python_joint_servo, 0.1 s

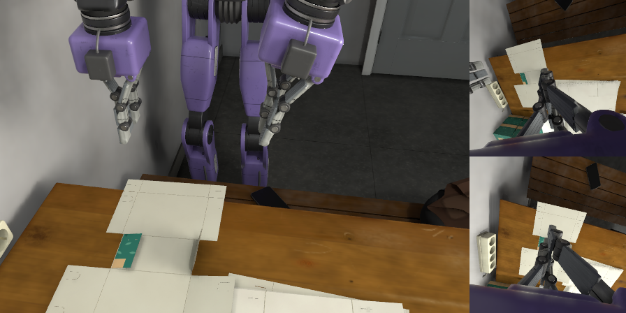R joints 65 -12 30 53 -24 -102 -1, 642 -46 202, 0 0 -100, -5 100 0, 0. L joints 68 38 -42 52 77 -87 23, 673 180 250, 1 -26 -97, -5 96 -26, 0. Torso joints 552. Camera 1179 218 618, -75 -13 -65, -16 99 -1
right.servo_j([1.130, -0.210, 0.523, 0.930, -0.420, -1.785, -0.009])
right.gripper.move(0.000)
left.servo_j([1.181, 0.664, -0.740, 0.909, 1.337, -1.513, 0.399])
left.gripper.move(0.000)
torso.move(0.552)

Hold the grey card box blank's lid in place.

pass
